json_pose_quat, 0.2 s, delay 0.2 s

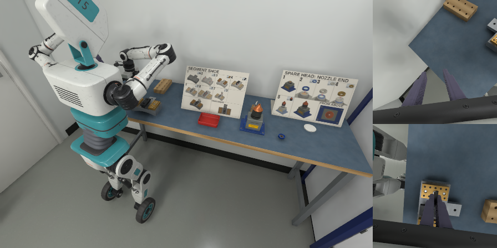R 349 21 127, 0 0 -100, 99 17 0, 6. L 384 330 285, 42 0 -91, -45 -87 -21, 44. Base. Camera -410 -799 779, 65 36 -67, 48 -88 0
{"right": {"position": [0.349, 0.021, 0.127], "rotation": [0.002, 0.645, 0.764, -0.001], "gripper": 0.006}, "left": {"position": [0.384, 0.330, 0.285], "rotation": [0.055, -0.944, 0.251, -0.210], "gripper": 0.044}, "base": [0.000, 0.000, 0.000]}

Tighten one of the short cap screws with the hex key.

{"right": {"position": [0.348, 0.019, 0.126], "rotation": [0.001, 0.645, 0.764, 0.001], "gripper": 0.000}}
